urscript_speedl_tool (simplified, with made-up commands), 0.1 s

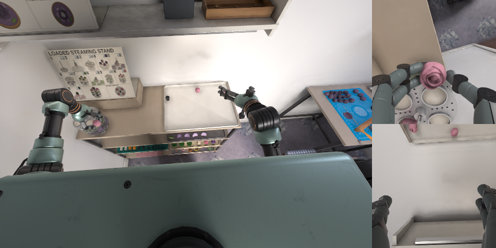R 237 459 404, -7 42 90, -100 0 -7, 126, tips 0 -75 146, 12 74 147, -12 74 147. L -521 644 319, 0 100 0, -26 0 -97, 33, tips 0 25 145, 12 -24 146, -12 -25 146. Base. Camera 1658, 0 90 44, 100 0 0

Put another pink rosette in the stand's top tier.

right: speedl(in_tool([0.000, 0.000, 0.000, 0.00, 0.00, 0.00]), a=5)
right: rq_move(0)
right: set_thumb([0.000, 0.000, 0.000])
right: set_index([0.000, 0.000, 0.000])
right: set_middle([0.000, 0.000, 0.000])
left: speedl(in_tool([-0.150, 0.007, -0.119, -0.01, 0.01, -0.21]), a=5)
left: rq_move(219)
left: set_thumb([0.000, 0.000, 0.000])
left: set_index([0.000, 0.000, 0.000])
left: set_middle([0.000, 0.000, 0.000])
set_base([0.000, 0.000, 0.00])
